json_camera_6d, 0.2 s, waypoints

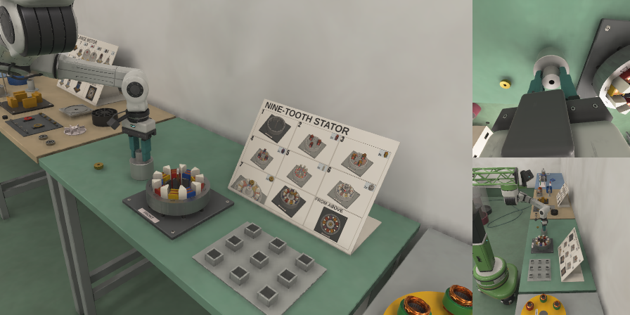R -303 -8 1160, -5 89 46, 88 25 -39, 33. Base. Camera 616, 5 -89 -46
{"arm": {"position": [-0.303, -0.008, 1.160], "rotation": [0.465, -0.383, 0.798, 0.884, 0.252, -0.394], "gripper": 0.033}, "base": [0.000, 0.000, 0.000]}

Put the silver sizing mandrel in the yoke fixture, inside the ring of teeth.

{"arm": {"position": [-0.302, -0.008, 1.160], "rotation": [0.474, -0.384, 0.792, 0.879, 0.256, -0.402], "gripper": 0.000}, "base": [0.000, 0.001, 0.000]}
